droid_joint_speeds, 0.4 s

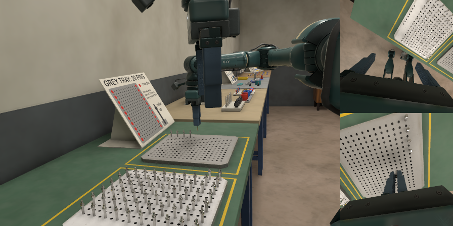R joints 84 84 -85 107 -91 89 -139, 385 -438 90, 0 0 -100, -32 -95 0, 7. L joints 112 37 -84 106 -68 103 -108, 397 126 268, 0 0 -100, 0 -100 0, 110. Torso joints 380. Base. Camera 436 520 319, 5 -98 -19, -100 -4 -7

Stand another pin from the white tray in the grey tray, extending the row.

[-0.15, 0.09, -0.05, -0.32, -0.03, -0.21, -0.40, 1.00, 0.00, 0.00, 0.00, 0.00, 0.00, 0.00, 0.00, 0.00, 0.000, 0.000, 0.000, 0.000]
